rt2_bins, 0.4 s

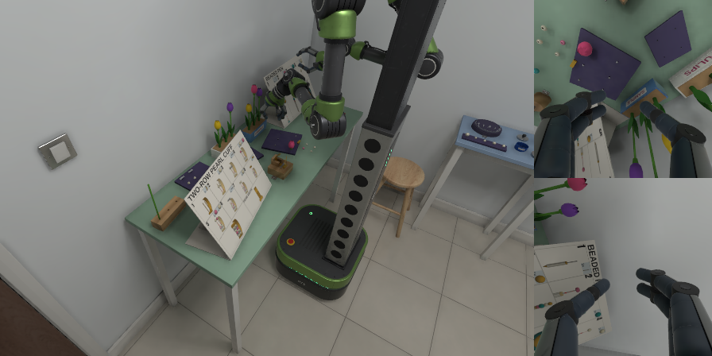R 380 -213 385, 98 2 -18, 18 0 98, 36, tips 0 -27 145, 12 26 147, -12 26 147. L 375 39 192, 18 -22 -96, 77 63 0, 45, tips 0 32 145, 12 -31 146, -12 -31 146. Base. Camera -267 1138 983, 38 -62 -68, -84 -54 3

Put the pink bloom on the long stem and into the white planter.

0 128 128 128 128 128 128 183 128 128 128 128 128 128 128 128 128 81 108 78 125 126 127 163 128 128 128 128 128 128 128 128 128 128 128 128
